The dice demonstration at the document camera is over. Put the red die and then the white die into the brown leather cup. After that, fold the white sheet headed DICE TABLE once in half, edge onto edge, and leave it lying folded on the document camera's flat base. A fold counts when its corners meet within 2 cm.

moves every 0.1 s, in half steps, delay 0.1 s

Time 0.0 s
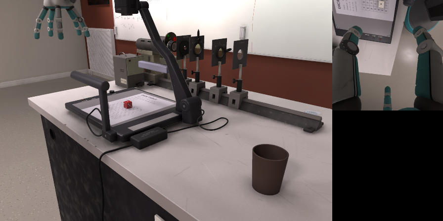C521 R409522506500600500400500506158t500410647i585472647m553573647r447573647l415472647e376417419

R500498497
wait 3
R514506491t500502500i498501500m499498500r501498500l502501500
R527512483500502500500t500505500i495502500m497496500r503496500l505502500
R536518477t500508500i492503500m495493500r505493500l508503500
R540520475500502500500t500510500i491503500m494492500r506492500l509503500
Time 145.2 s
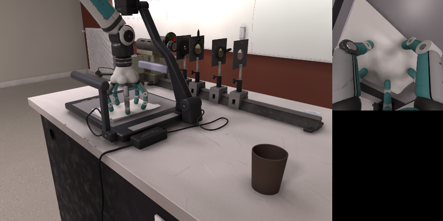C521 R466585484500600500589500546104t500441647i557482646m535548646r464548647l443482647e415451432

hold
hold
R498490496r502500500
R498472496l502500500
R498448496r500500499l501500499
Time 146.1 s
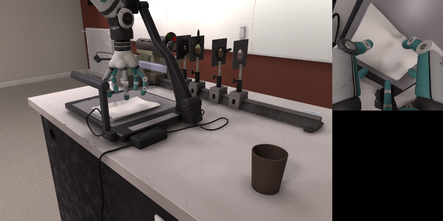C521 R467570483500600500589500546109t500437647i560481647m536551647r463551647l441481647e412443428

R507422470t500489500i511496500m507509500r493509500l489496500
R508422471t500489500i511496500m507509500r493509500l489496500
R508424471t500489500i511496500m507509500r493509500l489496500
R507428473t500489500i511497500m507509500r493509500l489497500
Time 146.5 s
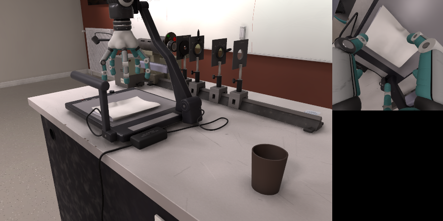C521 R469553477500600500589500546137t500423647i573476647m545562647r455562647l428476647e408433421

R506434475t500491501i511497500m507509500r494509500l489497500
R505448479t500493500m505506500r496507500l492498500
R503464485t500495500
R500482493t500498499
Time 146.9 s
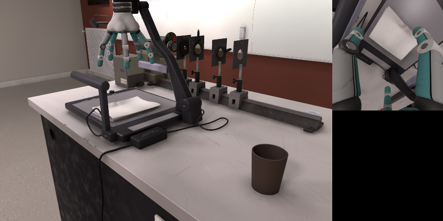C521 R470540473500600500589500546158t500412647i585473647m553572647r447573647l415472647e404426415

hold
hold
hold
hold
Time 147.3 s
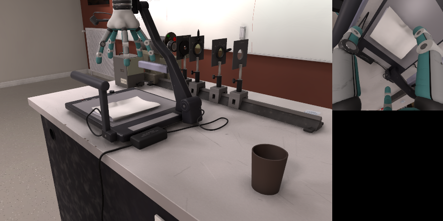C521 R470539472500600500589500546158t500410646i585473647m553573647r447573647l414472647e404426414

hold
hold
hold
hold
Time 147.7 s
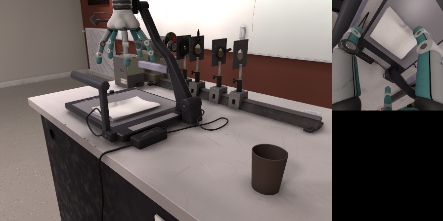C521 R470539472500600500589500546158t500410646i585473647m553573647r447573647l414472647e404426414

hold
hold
hold
hold
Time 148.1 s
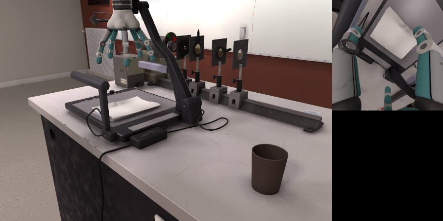C521 R470539472500600500589500546158t500410646i585473647m553573647r447573647l414472647e404426414

done
